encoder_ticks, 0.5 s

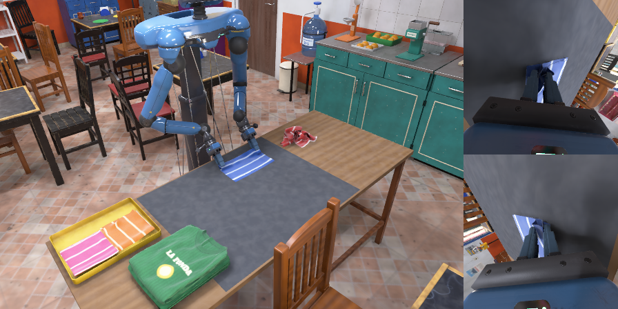R joints -50 -37 119 -40 -59 -23, 310 -131 828, 69 -3 -73, -72 4 -69, 16. L joints -43 -37 118 -35 -51 -35, 325 125 829, 69 -3 -72, 72 -4 70, 16. Torso joints 721. Base. Camera 1600 -1104 1981, -64 52 -56, 65 76 -3
1475,1627,3398,1593,1376,1791,16,1561,1632,3394,1648,1470,1647,16,721,0,0,2048

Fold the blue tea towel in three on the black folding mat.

1423,1610,3427,1583,1333,1827,16,1519,1611,3424,1632,1437,1682,16,721,0,0,2048
